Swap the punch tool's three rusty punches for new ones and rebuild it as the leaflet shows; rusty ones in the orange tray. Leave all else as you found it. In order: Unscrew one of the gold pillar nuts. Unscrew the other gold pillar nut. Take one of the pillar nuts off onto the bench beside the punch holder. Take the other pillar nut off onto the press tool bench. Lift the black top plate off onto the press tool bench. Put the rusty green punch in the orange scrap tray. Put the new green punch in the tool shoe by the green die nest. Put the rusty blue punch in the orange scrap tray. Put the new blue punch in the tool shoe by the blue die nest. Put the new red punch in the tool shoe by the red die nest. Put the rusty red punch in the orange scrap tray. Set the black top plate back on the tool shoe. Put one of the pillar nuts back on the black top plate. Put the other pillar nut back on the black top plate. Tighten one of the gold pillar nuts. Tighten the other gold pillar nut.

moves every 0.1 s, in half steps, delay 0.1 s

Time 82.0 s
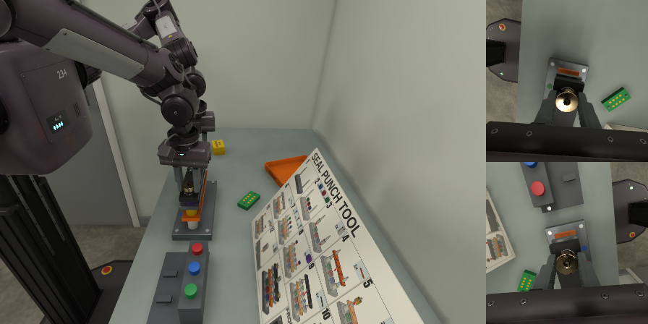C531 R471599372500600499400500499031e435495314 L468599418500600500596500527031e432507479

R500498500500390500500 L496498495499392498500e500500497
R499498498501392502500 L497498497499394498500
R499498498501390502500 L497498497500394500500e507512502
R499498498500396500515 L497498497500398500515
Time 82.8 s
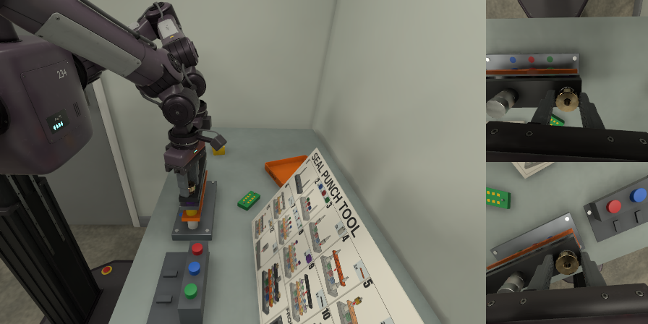C531 R471599372500600500471500404040e432491317 L468599418500600500504500600041e433510480

R497500500500546500500 L497498500500546500500e498488494
R497498500500588500500 L497498500500588500500
R497498500500604500500 L499500498500604500500
R497500500500606500500 L499500498500606500500e494480490
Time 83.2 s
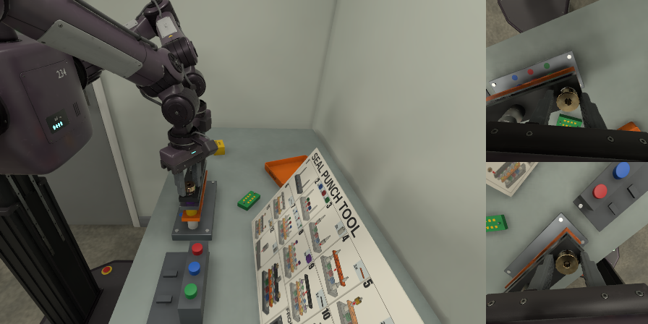C531 R471599372500600500433500426040e434493315 L468599418500600500547500588040e433508479

R497500500500608500500 L497498500499608498500
R497498500499608498500 L496498501500608500500
R497498500499608498500 L498498501500608500500e496480485
R500498500500608500500 L500498500500608500500
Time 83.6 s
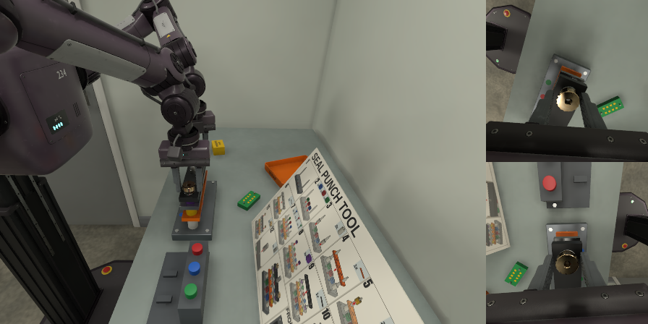C531 R471599372501600499400501510040e437500311 L468599418500600500599500515040e431503477

R499498498500608500500e510520494 L497498500500608500500
R497500500500608500500 L497500500500608500500e491478484
R496500501500606500500 L497498500499608498500
R497500500499606498500 L497498500499608498500
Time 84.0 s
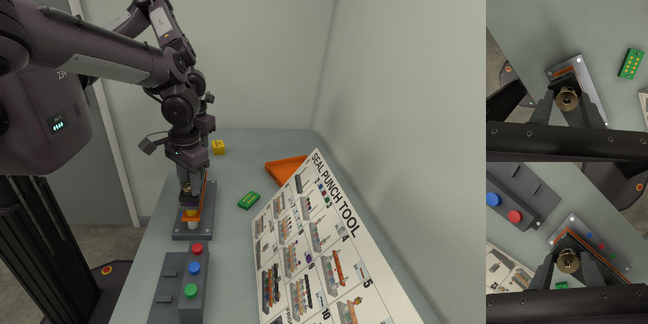C531 R471599372500600500432500573040e439503309 L468599418500600500584500446040e429499475

R497498500499608498500 L497498500500608500500e495478481
R499498498500608500500 L497498500500608500500e498490488
R497500500500608500500e501500504 L497500500500606500500
R498500501500608500500 L498500501500606500500e504506499
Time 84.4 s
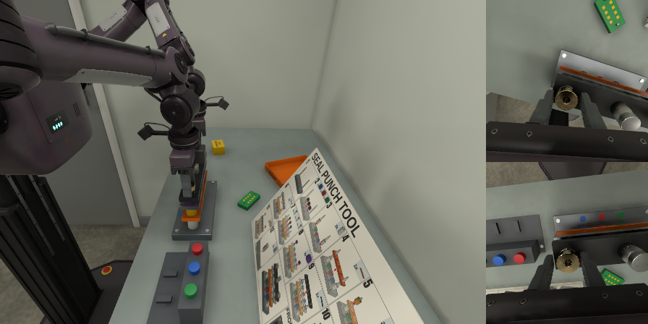C531 R471600371500600500518500598040e441507307 L468599417500600500507500400040e427495472

R498496501500608500500e504504505 L498498501499608498500
R497498500498608501500e500496506 L497500500499608498500e504506502
R497498500498608501500 L497498500500608500500
R497500500499608498500e503502503 L497498500500606500500e506506500
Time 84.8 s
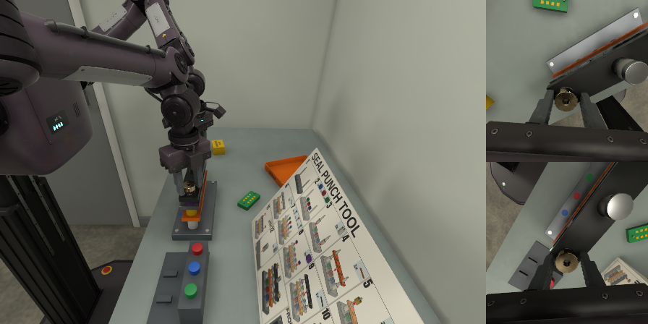C531 R471599372500600500579500562040e441507307 L468599417500600500439500421040e427495473

R499500498499608498500e501496504 L499498498500608500500
R497498500500606500500 L497500500500608500500e505502496
R497498500500608500500e500498503 L497498500500608500500
R497500500500608500500 L497498500500608500500e503504500
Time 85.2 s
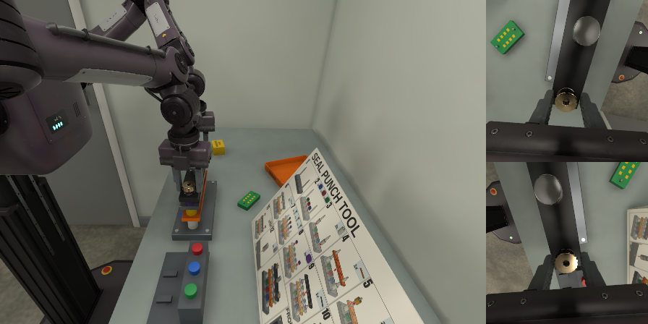C531 R471599371500600500599500484040e441508307 L468599417500600500400500491040e427495472

R497498500500608500500e504506502 L498498501500608500500e504506502
R497498500500608500500e501498504 L498500501500608500500
R498498501500608500500 L497498500500608500500
R497500500500600500460e507512499 L497498500500600500460
